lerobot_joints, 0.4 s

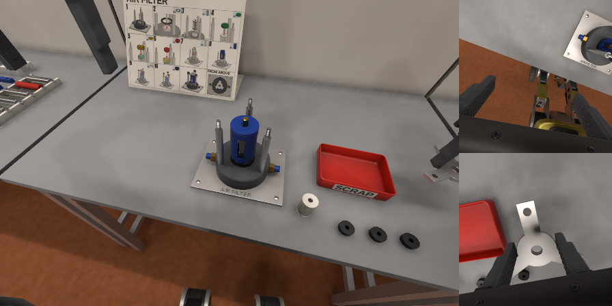R joints 90 82 -87 104 -89 93 -149, 385 -423 111, 0 0 -100, -15 -99 0, 55. L joints -15 134 43 113 -43 90 -134, 331 229 314, 0 0 -100, 0 -100 0, 110. Torso joints 400. Base. Head 5 50. Camera 117 7 419, 64 6 -77, 9 -100 0
{"right_j1.pos": 89.9, "right_j2.pos": 81.9, "right_j3.pos": -87.0, "right_j4.pos": 104.2, "right_j5.pos": -89.0, "right_j6.pos": 92.9, "right_j7.pos": -149.3, "right_grip.pos": 50, "left_j1.pos": -15.3, "left_j2.pos": 133.9, "left_j3.pos": 43.1, "left_j4.pos": 113.0, "left_j5.pos": -43.3, "left_j6.pos": 89.8, "left_j7.pos": -134.1, "left_grip.pos": 100, "t1.pos": 400.2, "forward.pos": 0.0, "left.pos": 0.0, "turn_left.pos": 0.0, "pan.pos": 4.9, "tilt.pos": 50.0}

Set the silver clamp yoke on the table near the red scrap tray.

{"right_j1.pos": 82.7, "right_j2.pos": 83.0, "right_j3.pos": -90.4, "right_j4.pos": 101.0, "right_j5.pos": -92.3, "right_j6.pos": 82.7, "right_j7.pos": -153.4, "right_grip.pos": 36, "left_j1.pos": -15.3, "left_j2.pos": 133.9, "left_j3.pos": 43.1, "left_j4.pos": 113.1, "left_j5.pos": -43.4, "left_j6.pos": 89.8, "left_j7.pos": -134.1, "left_grip.pos": 100, "t1.pos": 400.3, "forward.pos": 0.0, "left.pos": 0.0, "turn_left.pos": 0.0, "pan.pos": 4.9, "tilt.pos": 49.9}
